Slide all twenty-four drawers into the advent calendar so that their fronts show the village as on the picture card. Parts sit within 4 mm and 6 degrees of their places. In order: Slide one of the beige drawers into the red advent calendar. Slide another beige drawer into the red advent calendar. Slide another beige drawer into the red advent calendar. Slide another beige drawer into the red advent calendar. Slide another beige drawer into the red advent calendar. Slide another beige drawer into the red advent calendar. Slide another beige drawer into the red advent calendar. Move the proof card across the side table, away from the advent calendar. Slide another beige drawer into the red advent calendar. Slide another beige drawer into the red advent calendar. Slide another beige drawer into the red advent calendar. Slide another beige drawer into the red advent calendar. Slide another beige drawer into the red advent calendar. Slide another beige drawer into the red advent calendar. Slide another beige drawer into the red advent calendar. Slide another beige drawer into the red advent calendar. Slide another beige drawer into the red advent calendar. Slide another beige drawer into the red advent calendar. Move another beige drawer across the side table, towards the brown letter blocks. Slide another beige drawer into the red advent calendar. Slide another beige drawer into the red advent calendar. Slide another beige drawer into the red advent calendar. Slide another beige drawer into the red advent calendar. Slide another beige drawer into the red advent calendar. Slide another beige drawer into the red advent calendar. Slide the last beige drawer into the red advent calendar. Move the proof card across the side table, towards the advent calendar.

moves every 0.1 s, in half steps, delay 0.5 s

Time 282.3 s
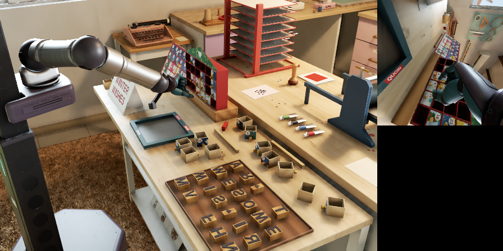C529 R493670622577555532463498593022t515521624i515573626m506543574r490540566l478539560e419590526

R500512399495536518500t500498500i500502500e458452494
R504496412495538518500
R501502424498540521500t500499500
R502496434498542521500
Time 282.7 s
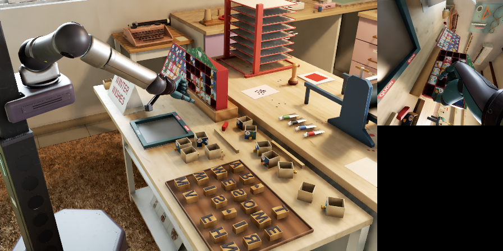C529 R495665602577560522473498596026t515518624i515576626m506543574r490540566l479539560e410579523

R501496440500542522500t500499500
R499496448500542522500
R497498453503542521500i500501500
R495500462504544522500
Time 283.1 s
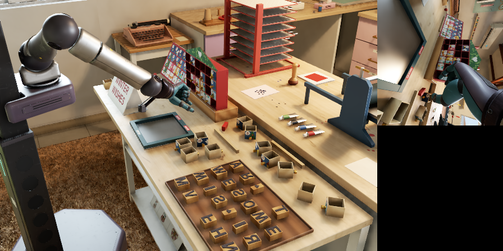C529 R495666585572569505494498600029t515516624i515577626m506543574r490540566l479539560e405573522

R495502466505544521500
R495502470505544521500
R495504475508542520500t500499500
R494504477510542521500
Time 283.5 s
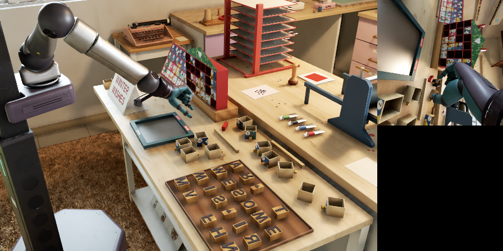C529 R495666575562578489519498598030t515516624i515578626m506543574r490540566l479539560e403566526

R493504478511542519500
R493504478511544519500
R490506479512544517500e502456557
R491506482514544516500
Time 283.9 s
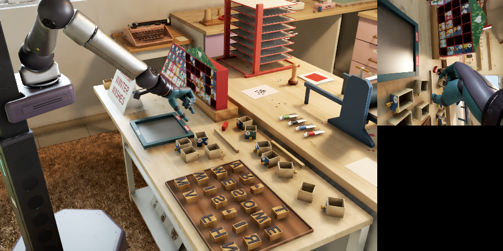C529 R494666569547585478544499590030t515516624i515578626m506543574r490540566l479539560e403561530

R489506481515542514500
R487514482517542515500i500501500
R490516484516542513500
R485514481518544514500
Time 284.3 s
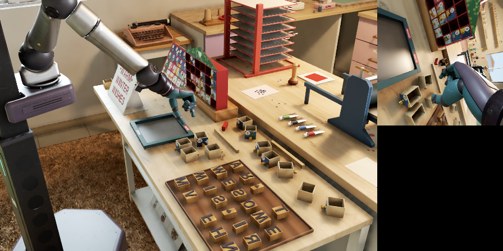C529 R492667565531592475565499576031t515515624i515578626m506543574r490540566l479539560e404556537

R483530480520544513500e508488529
R488522483518542509500
R487532482520544510500
R488530485521544508500
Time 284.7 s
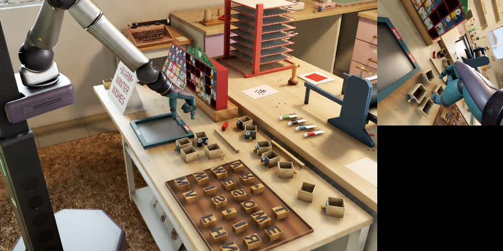C529 R491665562518596477581499558031t515515624i515579626m506543574r490540566l479539560e406549548

R487528486521544506500
R485530486521542506500
R483530485522542505500e503496515
R484530487521542502500e512492542
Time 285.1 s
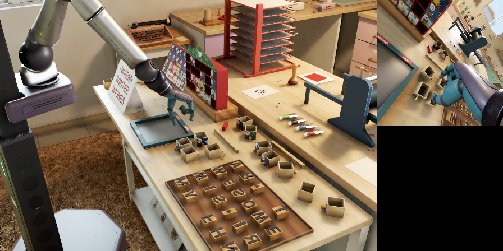C529 R488666559506599486594499535031t515515624i515579626m506543574r490540566l479539560e407547553

R486528488522544500500
R486528488521544497500
R486520488522544496500
R484530487522542496500
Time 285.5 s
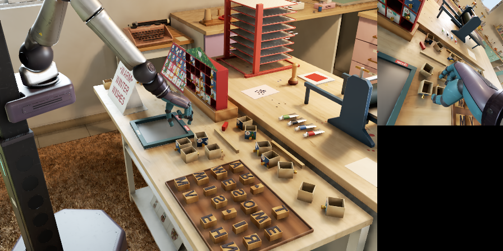C529 R485668557500600498599500511031t515515624i515579626m506543574r490540566l479539560e407548552

R484532487521542495500
R482530486521544495500
R482530491520544492500
R482528491521544490500
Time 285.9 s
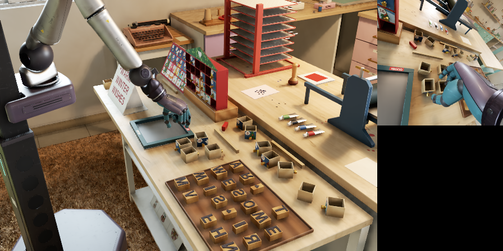C529 R483669556502599511599500485031t515515624i515579626m506543574r490540566l479539560e410546561

R481530493519542489500
R481530493519542489500
R480532494518542487500
R480532494518542487500
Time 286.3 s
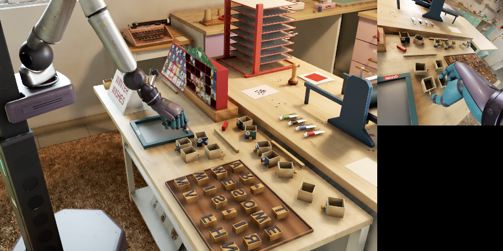C529 R481671554510597522592500461031t515515624i515579626m506543574r490540566l479539560e412546566

R482534495516542486500
R484534496514538487500
R486534497512536486500
R487534495509532487500
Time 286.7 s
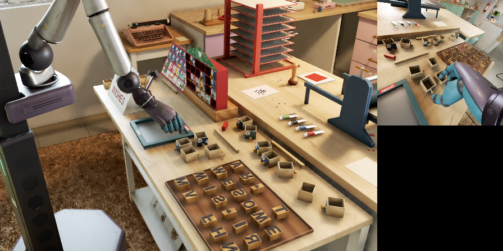C529 R479672553522593529579500439031t515515624i515579626m506543574r490540566l479539560e415547571

R488534496509530487500
R492534498508528488500
R496536500507524490500
R499540502505520491500
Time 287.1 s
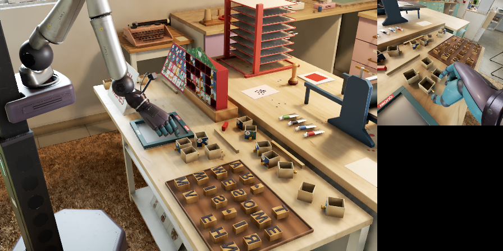C529 R477674553537588530563500423031t515515624i515579626m506543574r490540566l479539560e418550576

R503544504504516493500
R506546505503512495500
R509544505
R507538504
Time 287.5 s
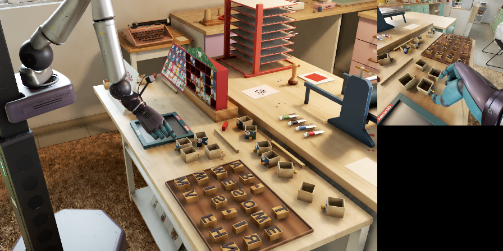C529 R476676552548583527549500413031t515515624i515579626m506543574r490540566l479539560e422553579

hold
hold
hold
hold
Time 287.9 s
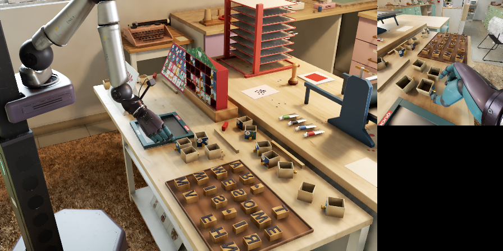C529 R477680553552581525543500409031t515515624i515579626m506543574r490540566l479539560e426558581

hold
hold
R504512505
R512524508499500497500
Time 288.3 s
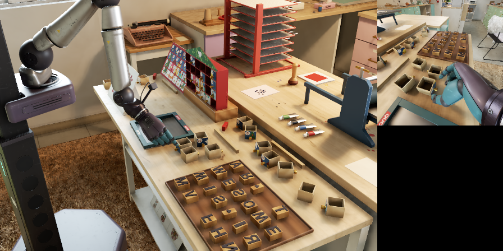C529 R478684553552581525542500409031t515515624i515579626m506543574r490540566l479539560e428561581

R521534511
R524538510
R522546514
R520538513
hold
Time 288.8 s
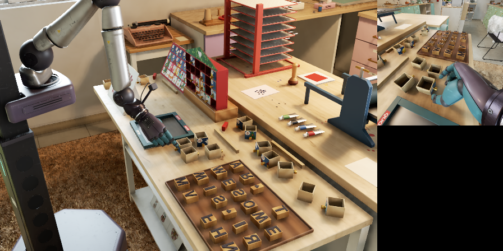C529 R479684554552581525542500409031t515515624i515579626m506543574r490540566l479539560e429561582

R505508503
hold
hold
hold
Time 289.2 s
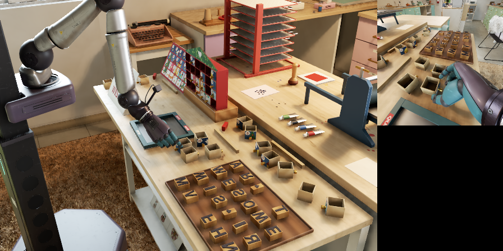C529 R483689556553581525543500409031t515515624i515579626m506543574r490540566l479539560e432566584

Rt500505500i500495500
hold
Rt500505500i500494500
Rt500504500i500494500
Ri500495499
